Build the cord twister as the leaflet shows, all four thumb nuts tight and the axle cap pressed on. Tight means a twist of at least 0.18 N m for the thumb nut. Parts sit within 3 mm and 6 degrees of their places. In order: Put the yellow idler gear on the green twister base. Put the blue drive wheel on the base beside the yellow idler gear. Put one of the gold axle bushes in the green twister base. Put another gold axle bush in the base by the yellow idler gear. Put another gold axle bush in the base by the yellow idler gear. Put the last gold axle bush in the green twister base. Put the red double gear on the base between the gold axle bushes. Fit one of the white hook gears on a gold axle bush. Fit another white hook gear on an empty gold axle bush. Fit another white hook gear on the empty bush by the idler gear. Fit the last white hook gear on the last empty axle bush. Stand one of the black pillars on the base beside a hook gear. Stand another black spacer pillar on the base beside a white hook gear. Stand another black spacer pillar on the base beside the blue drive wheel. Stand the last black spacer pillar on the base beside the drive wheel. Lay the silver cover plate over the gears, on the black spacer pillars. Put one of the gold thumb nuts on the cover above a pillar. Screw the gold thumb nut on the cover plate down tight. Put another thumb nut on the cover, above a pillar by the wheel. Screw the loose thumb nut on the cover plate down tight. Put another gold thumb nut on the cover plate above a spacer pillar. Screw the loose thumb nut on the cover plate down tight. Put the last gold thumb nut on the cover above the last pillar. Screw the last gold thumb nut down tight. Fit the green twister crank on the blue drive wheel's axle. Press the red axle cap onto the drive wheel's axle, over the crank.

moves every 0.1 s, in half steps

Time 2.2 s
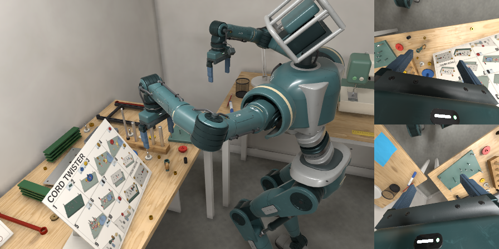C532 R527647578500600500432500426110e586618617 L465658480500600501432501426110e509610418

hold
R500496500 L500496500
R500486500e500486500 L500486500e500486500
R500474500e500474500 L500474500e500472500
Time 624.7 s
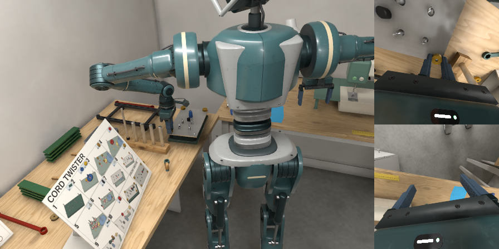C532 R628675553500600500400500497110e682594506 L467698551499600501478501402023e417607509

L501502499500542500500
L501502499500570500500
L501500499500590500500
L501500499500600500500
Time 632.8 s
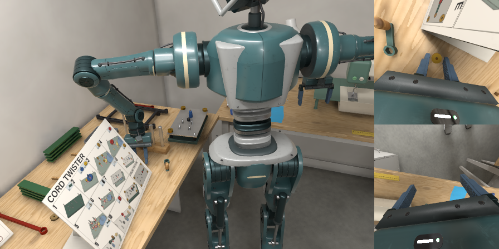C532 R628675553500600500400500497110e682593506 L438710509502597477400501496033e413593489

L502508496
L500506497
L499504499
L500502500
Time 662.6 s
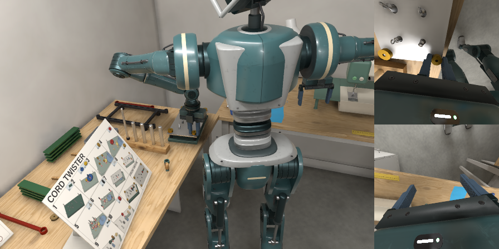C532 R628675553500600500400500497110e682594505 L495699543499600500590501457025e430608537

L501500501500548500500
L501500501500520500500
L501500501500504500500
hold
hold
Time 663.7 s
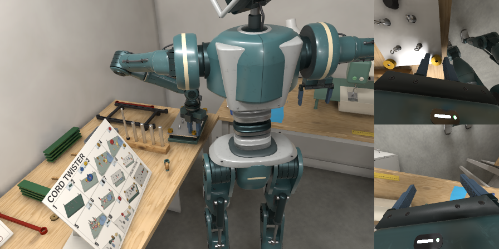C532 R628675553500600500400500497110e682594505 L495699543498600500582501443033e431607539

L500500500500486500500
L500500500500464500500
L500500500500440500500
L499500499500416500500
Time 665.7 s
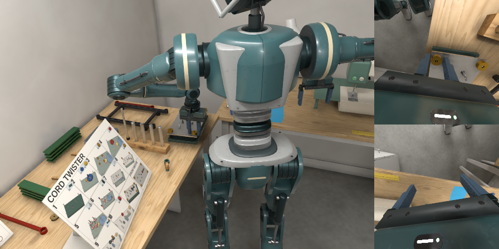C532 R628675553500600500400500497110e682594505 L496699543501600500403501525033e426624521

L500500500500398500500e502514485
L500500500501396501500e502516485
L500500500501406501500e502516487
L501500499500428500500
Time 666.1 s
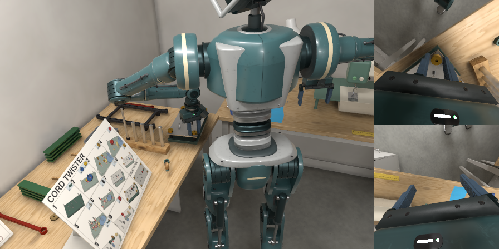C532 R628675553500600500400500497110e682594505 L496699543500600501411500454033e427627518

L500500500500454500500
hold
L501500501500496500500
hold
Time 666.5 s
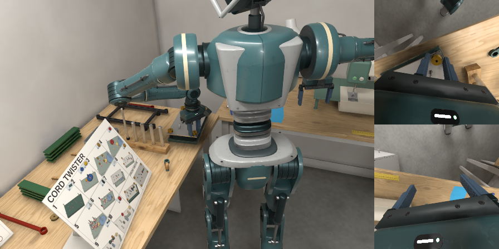C532 R628675553500600500400500497110e682594505 L496699544500600501419500442033e427628517

hold
L500500500500500500496
hold
L500500500500500500496
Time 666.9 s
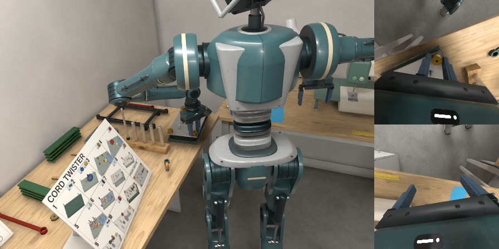C532 R628675553500600500400500497110e682594505 L496699544500600501419500441025e427628517

hold
L500500500501500499496
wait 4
L500500500500500500506
hold
hold
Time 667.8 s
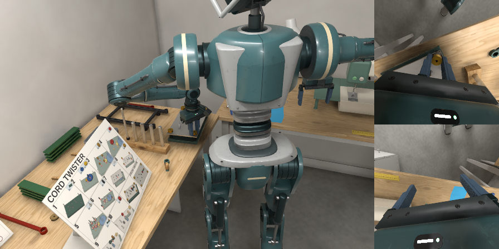C532 R628675553500600500400500497110e682594505 L496699544500600501419501441024e427628517

L500500500500514500500
L501500501500536500500
L501500501500562500500
L500500500500584500500
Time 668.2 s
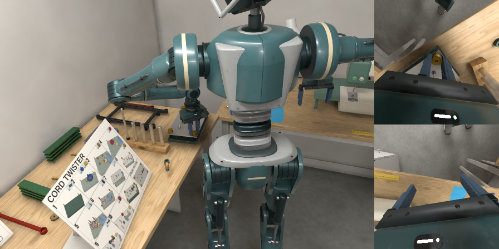C532 R628675553500600500400500497110e682594505 L496699543500600501407501464023e427627518

L500500500500598500500
L500500500500604500500e499480520
L501500501500602500500
L501500501500604500500
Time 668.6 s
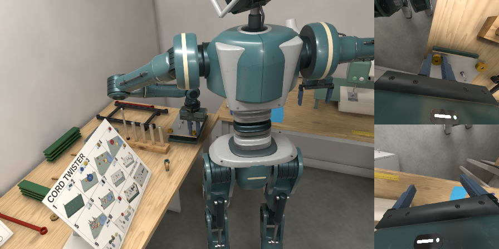C532 R628675553500600500400500497110e682594505 L496699543501600501408501539023e427624521

L500500500499604501500
L500500500500604500500
L500500500500604500500
L499500501500602500500e502480520
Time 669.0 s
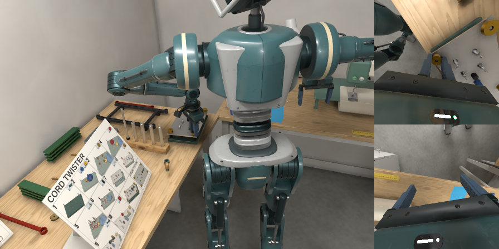C532 R628675553500600500400500497110e682594505 L496699543501600500464501593023e427621524

L499500501500602500500
L499500501500604500500
L499500501500604500500
L499500501500604500500
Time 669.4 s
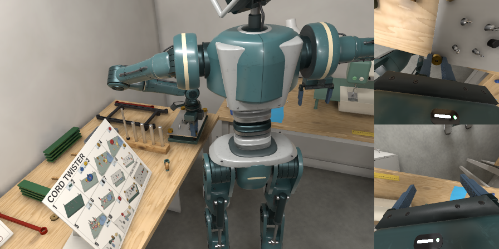C532 R628675553500600500400500497110e682594505 L495699543501600499540501592023e427617528

L499500501500602500500
L499500501500602500500e505478523
L499500501500602500500
L499500501500604500500
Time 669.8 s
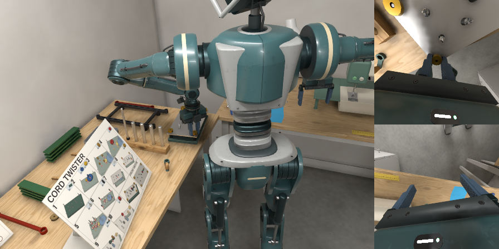C532 R628675553500600500400500497110e682594505 L495699543500600498593501537023e428613533

L499500501500604500500
L499500501500604500500
L499500501500592500500
L499500501500572500500e508480517
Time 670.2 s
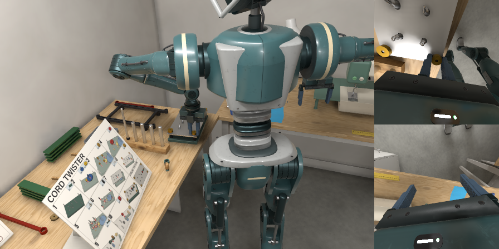C532 R628675553500600500400500497110e682594505 L495699543499600499593501462023e430609537

L499500501500548500500
L499500501500520500500
hold
hold
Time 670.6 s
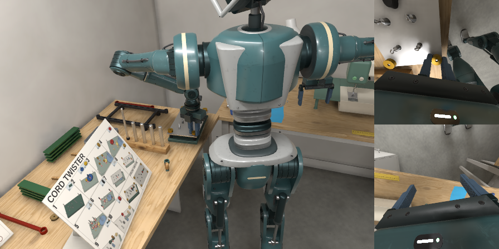C532 R628675553500600500400500497110e682594506 L495699543499600499582501443023e430607538

L499500501500498500514
L499500501500498500510
hold
hold
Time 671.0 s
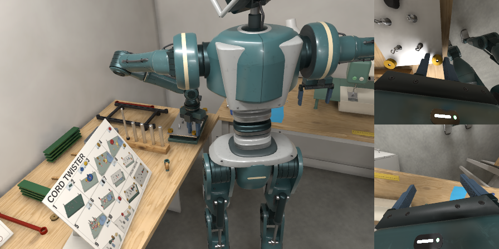C532 R628675553500600500400500497110e682594506 L495699543498600500583501444033e430607538

hold
hold
L500500500500488500500
L500500500500466500500
L501500499500440500500
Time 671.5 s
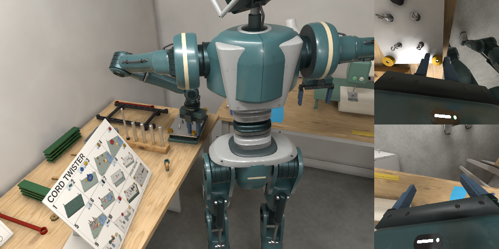C532 R628675553500600500400500497110e682594506 L495699543499600499589501454033e430608537

L501500499500416500500
L500500500500400500500
L499500501500396500500
L500500500500398500500
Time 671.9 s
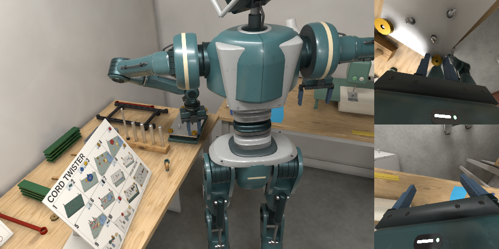C532 R628675553500600500400500497110e682594505 L495699543500600498597501524033e428612533

L500500500501398501500
L500500500501396501500e498516489
L500502500500396500500e498514489
L501500501500398500500e496516484
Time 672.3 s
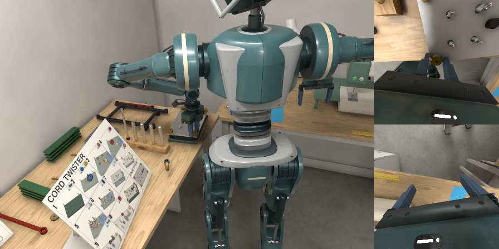C532 R628675553500600500400500497110e682594505 L495699543500600499552501585033e427616529

L501500499500396500500e498516483
L501500499500396500500
L500500500500398500500
L499500501500398500500
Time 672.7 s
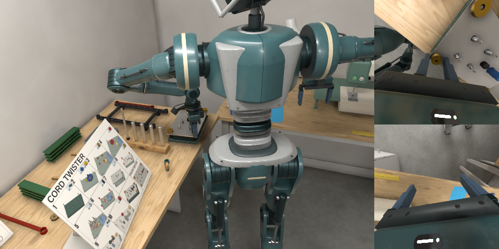C532 R628675553500600500400500497110e682594505 L496699543501600499486501599033e427620525

L500500500500396500500
L501500499500396500500
L501500499500398500500e500512489
L500500500500396500500
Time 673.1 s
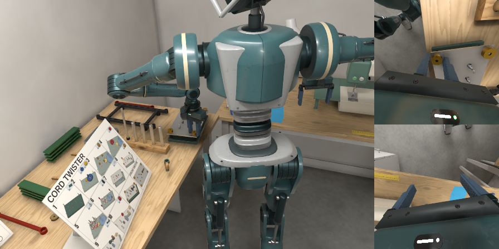C532 R628675553500600500400500497110e682594505 L496699543501600500414501552033e427623522

L500500500500398500500
L499500499500396500500
L500500500500398500500
L500500500500408500500
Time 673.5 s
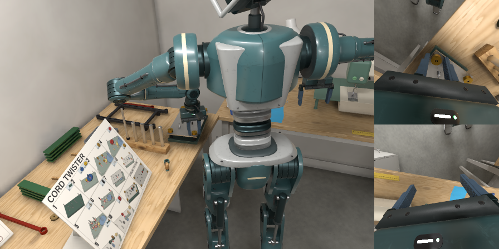C532 R628675553500600500400500497110e682594505 L496699543501600501403501476033e427627518

L500500500500428500500e503508494
L500500500500454500500
L501500501500480500500
hold
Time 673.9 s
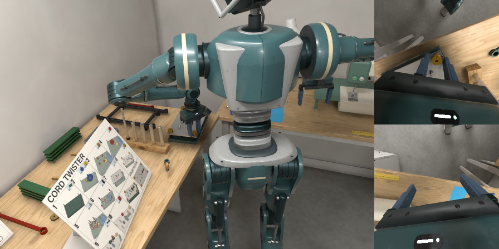C532 R628675553500600500400500497110e682594505 L496699544500600501419501442033e427628517

hold
hold
L500500500500500500496
hold
L500500500500500500496
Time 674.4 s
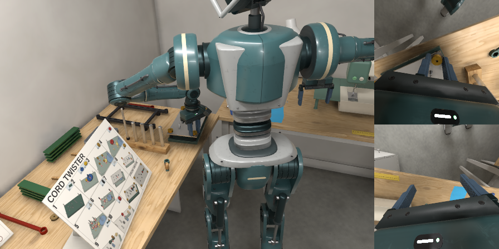C532 R628675553500600500400500497110e682594505 L496699544500600501419501441029e427628517

hold
L500500500500500500496
hold
hold
L500500500500500500506
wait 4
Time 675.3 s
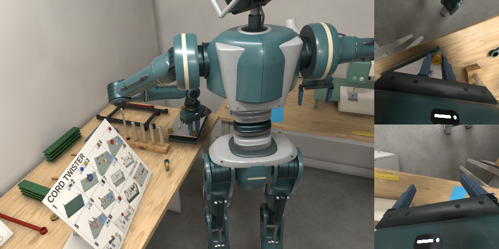C532 R628675553500600500400500497110e682594505 L496699544500600501419501441025e427628517

L500502500500514500500
L499502501500536500500
L499502501500560500500
L499502501500584500500
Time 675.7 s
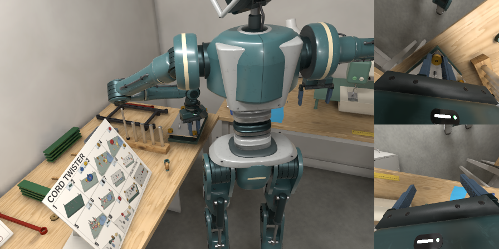C532 R628675553500600500400500497110e682594505 L496699543501600501404501473025e427627518

L499502501500598500500
L499502501500602500500e498482518
L499502501500604500500e499480520
L500502500500604500500e499482517
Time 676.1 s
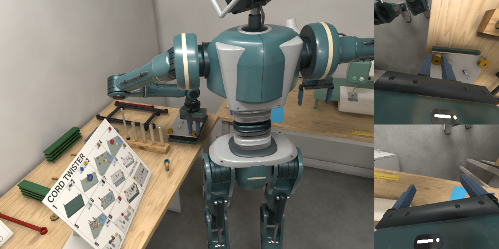C532 R628675553500600500400500497110e682594505 L496699543501600500413501548025e427624521

L500502500500604500500
L500502500500604500500
L500502500500604500500
L500502500500604500500
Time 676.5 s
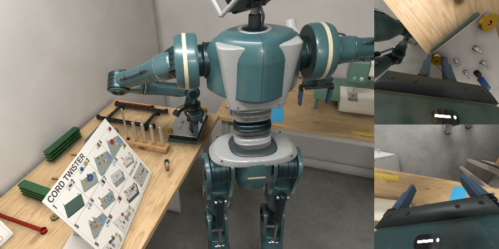C532 R628675553500600500400500497110e682594506 L496699543501600499473501596025e427621525

L500502500500604500500
L500502500499604499500e502480520
L500502500499604499500e503478521
L500502500500602500500e503482519
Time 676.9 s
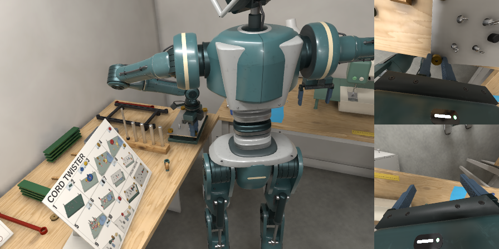C532 R628675553500600500400500497110e682594506 L495699543500600499549501587025e427617528

L499502501500602500500e503484519
L499502501500602500500
L499502501500604500500
L500500500500606500500
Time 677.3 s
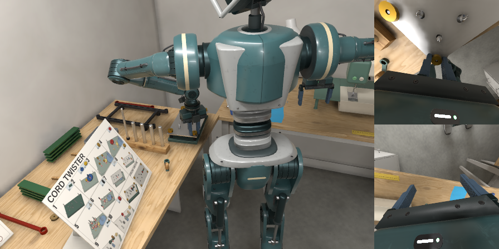C532 R628675553500600500400500497110e682594505 L495699543499600499596501526025e428613532

L500500500500604500500
L499500501500602500500e509476522
L500500500500590500500e509476522
L500500500500572500500
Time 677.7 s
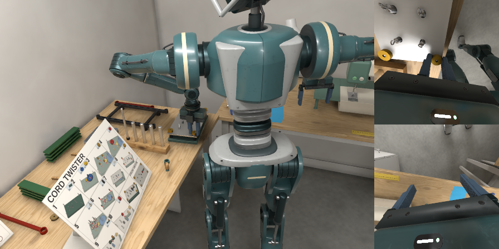C532 R628675553500600500400500497110e682594506 L495699543499600499590501456025e430608537

L500500500500546500500
L500500500500520500500
hold
hold
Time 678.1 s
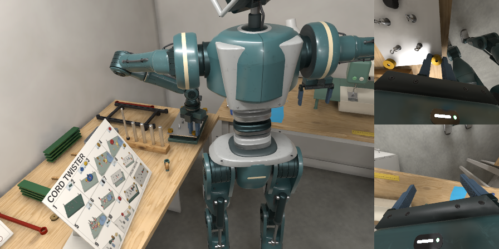C532 R628675553500600500400500497110e682594506 L495699543499600499583501444025e431607538

L500500500500500500514
L500500500500500500508
hold
hold
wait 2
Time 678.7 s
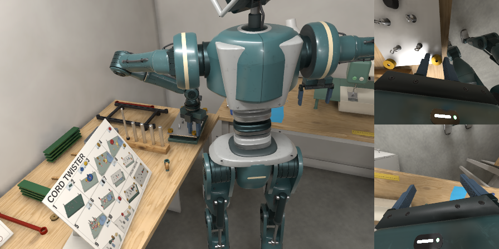C532 R628675553500600500400500497110e682594506 L495699543499600499583501444033e431607538

L500500500500496500500
L500500500500476500500
L500500500500452500500
L500500500500428500500
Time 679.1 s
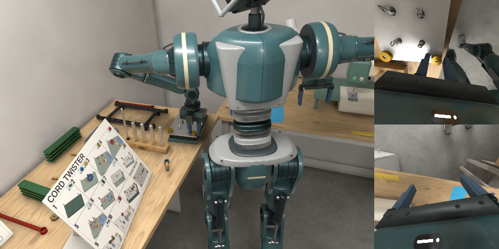C532 R628675553500600500400500497110e682594506 L495699543499600499594501467033e430608537

L500500500500408500500
L500500500500400500500
L499500499501396501500
L500500500501396501500
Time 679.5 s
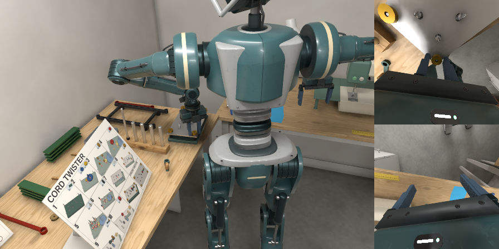C532 R628675553500600500400500497110e682594506 L495699543499600499591501542033e428613532

L500500500500396500500e496516487
L499500501500398500500e496514487
L500500500500398500500e496516484
L500500500500396500500e498516483
